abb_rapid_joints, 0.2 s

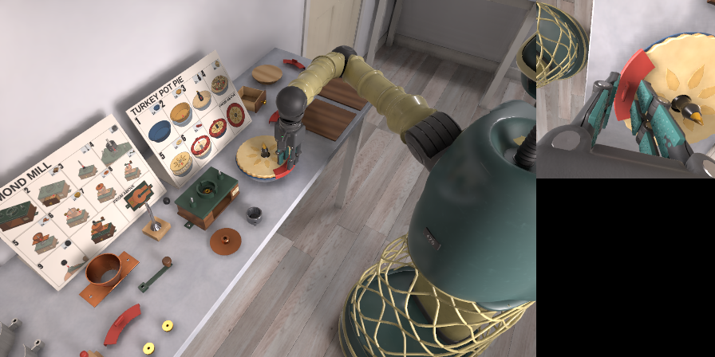R joints 151 97 44 139 -83 -104 14, 424 -433 950, 0 0 -100, 53 -85 0, 26. Torso joints 555. Base. Camera 783 336 1822, -23 -62 -75, -94 35 0
MoveAbsJ [151.5,97.1,43.9,139.2,-82.6,-104.5,14.0], vmax, fine, tool0;
g_MoveTo 26.4;
Set_torso [554.5];
Set_base [0.0,0.0,0.0];

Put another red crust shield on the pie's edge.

MoveAbsJ [150.7,95.8,47.0,138.7,-80.0,-105.4,14.4], vmax, fine, tool0;
g_MoveTo 26.0;
Set_torso [552.6];
Set_base [0.1,0.0,0.0];
